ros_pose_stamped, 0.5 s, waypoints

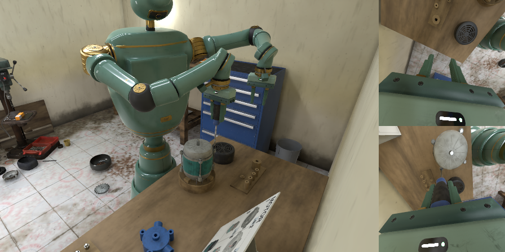R 410 79 309, 0 0 -100, -97 -23 0, 29. L 391 337 311, 0 0 -100, -86 -50 0, 40. Base. Camera 971 -456 676, -72 52 -47, 58 82 1
right_pose: {position: {x: 0.4096, y: 0.0786, z: 0.3089}, orientation: {x: 0.784, y: -0.621, z: 0.001, w: 0.000}}
right_gripper: {position: 0.0289}
left_pose: {position: {x: 0.3912, y: 0.3371, z: 0.3115}, orientation: {x: -0.867, y: 0.498, z: 0.001, w: 0.002}}
left_gripper: {position: 0.0396}
base: {forward: 0.0000, left: 0.0000, turn_left: 0.000}

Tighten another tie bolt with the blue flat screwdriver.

right_pose: {position: {x: 0.4085, y: 0.0791, z: 0.3075}, orientation: {x: 0.811, y: -0.585, z: 0.001, w: 0.001}}
right_gripper: {position: 0.0189}
left_pose: {position: {x: 0.3913, y: 0.3372, z: 0.3116}, orientation: {x: -0.867, y: 0.498, z: 0.001, w: 0.002}}
